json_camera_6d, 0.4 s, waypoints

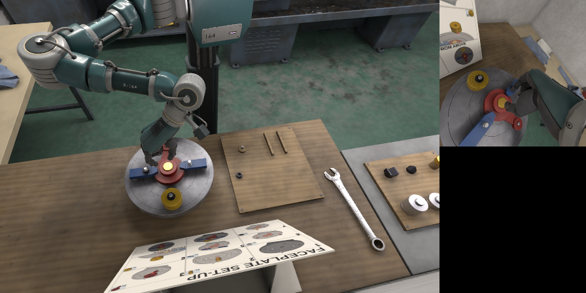R -159 37 694, -2 58 82, -88 37 -29, 15, tips 15 26 124, 15 68 125, 7 43 74, -10 40 66, -22 39 59. Base. Camera 734, 2 -58 -82
{"arm": {"position": [-0.159, 0.037, 0.694], "rotation": [0.471, 0.727, -0.500, -0.882, 0.373, -0.289], "gripper": 0.015, "thumb": [0.015, 0.026, 0.124], "index": [0.015, 0.068, 0.125], "middle": [0.007, 0.043, 0.074], "ring": [-0.010, 0.040, 0.066], "little": [-0.022, 0.039, 0.059]}, "base": [0.000, 0.000, 0.000]}

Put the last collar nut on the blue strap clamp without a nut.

{"arm": {"position": [-0.083, 0.034, 0.710], "rotation": [0.803, 0.496, -0.330, -0.595, 0.646, -0.478], "gripper": 0.015, "thumb": [0.015, 0.026, 0.125], "index": [0.015, 0.068, 0.125], "middle": [0.007, 0.044, 0.074], "ring": [-0.010, 0.040, 0.065], "little": [-0.021, 0.039, 0.059]}, "base": [0.000, 0.000, 0.000]}
